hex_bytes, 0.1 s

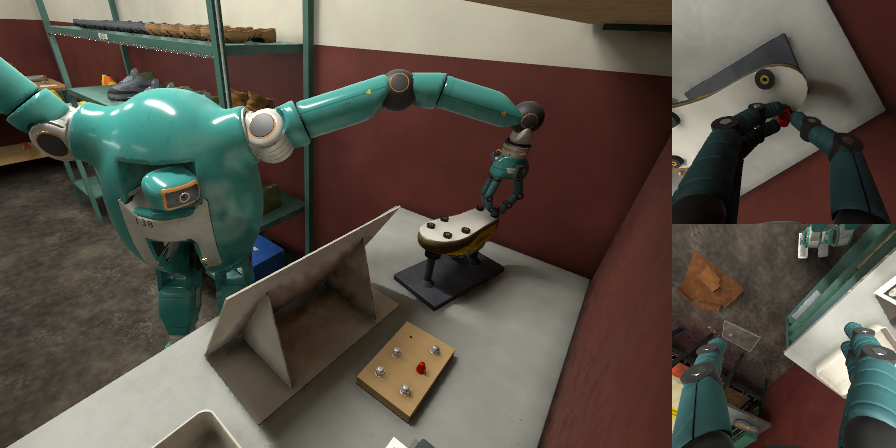R -672 132 438, 0 100 0, 100 0 7, 126, tips 0 -75 146, 12 74 147, -12 74 147. L 440 402 786, -1 100 0, 100 1 8, 8, tips 0 15 145, 12 -9 146, -12 -11 146. Base. Camera 600, 2 51 86, 100 -4 0

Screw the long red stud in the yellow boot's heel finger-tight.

800800800800800800000800800800800800800800800800800800800800800800FFF8007C87DC80082A7EB80082A7EA800800800
